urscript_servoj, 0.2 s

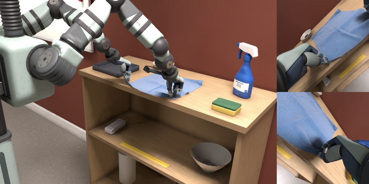R joints 137 5 -40 109 -39 4 -17, 508 -380 890, -1 1 -100, 100 0 -1, 0, tips 13 33 102, 14 46 103, 6 37 55, -8 34 49. L joints 120 -9 69 92 58 10 13, 485 -139 912, -1 -21 -98, -100 7 -1, 0, tips 11 -36 105, 14 -43 105, 6 -38 53, -8 -36 47. Torso joints 654. Camera -395 -964 1361, 70 60 -39, 65 -76 1
servoj([2.3912, 0.0899, -0.6991, 1.8941, -0.6759, 0.0744, -0.2886]) # right
rq_move(255) # right
set_thumb([0.013, 0.033, 0.102]) # right
set_index([0.014, 0.046, 0.103]) # right
set_middle([0.006, 0.037, 0.055]) # right
set_ring([-0.008, 0.034, 0.049]) # right
servoj([2.0923, -0.1592, 1.2034, 1.5984, 1.0159, 0.1781, 0.2230]) # left
rq_move(255) # left
set_thumb([0.011, -0.036, 0.105]) # left
set_index([0.014, -0.043, 0.105]) # left
set_middle([0.006, -0.038, 0.053]) # left
set_ring([-0.008, -0.036, 0.047]) # left
set_torso([0.654])

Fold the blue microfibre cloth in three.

servoj([2.3824, 0.0924, -0.6934, 1.8815, -0.6720, 0.0728, -0.2809]) # right
rq_move(254) # right
set_thumb([0.014, 0.038, 0.101]) # right
set_index([0.015, 0.041, 0.102]) # right
set_middle([0.006, 0.037, 0.054]) # right
set_ring([-0.008, 0.035, 0.047]) # right
servoj([2.0914, -0.1605, 1.2027, 1.5951, 1.0151, 0.1767, 0.2211]) # left
set_thumb([0.013, -0.049, 0.101]) # left
set_index([0.016, -0.030, 0.100]) # left
